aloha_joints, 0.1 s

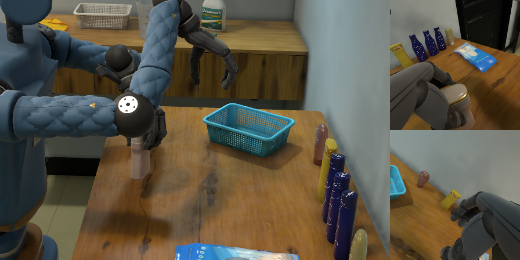R joints 104 11 -51 92 51 -116 59, 595 -49 312, 0 0 -100, 100 0 0, 49, tips 17 14 124, 27 80 125, 6 80 125, -16 81 121. L joints 84 16 -66 127 51 -88 85, 429 -81 157, -15 -38 -91, -93 38 0, 29, tips 17 -22 124, 25 -67 125, 6 -68 125, -14 -65 121. Torso joints 205. Camera 541 -1513 843, 1 91 -41, 100 0 3
[1.465, 0.279, -1.157, 2.211, 0.887, -1.530, 1.475, 0.30, 0.017, -0.022, 0.124, 0.025, -0.067, 0.125, 0.006, -0.068, 0.125, -0.014, -0.065, 0.121, 1.815, 0.193, -0.895, 1.600, 0.892, -2.021, 1.027, 0.51, 0.017, 0.014, 0.124, 0.027, 0.080, 0.125, 0.006, 0.080, 0.125, -0.016, 0.081, 0.121, 0.205]

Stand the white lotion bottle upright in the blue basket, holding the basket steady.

[1.508, 0.353, -1.075, 2.202, 0.990, -1.539, 1.428, 0.15, 0.019, -0.046, 0.117, 0.024, -0.052, 0.120, 0.006, -0.060, 0.122, -0.014, -0.062, 0.120, 1.816, 0.192, -0.895, 1.599, 0.892, -2.022, 1.026, 0.52, 0.017, 0.013, 0.124, 0.027, 0.080, 0.125, 0.006, 0.080, 0.125, -0.016, 0.080, 0.121, 0.205]
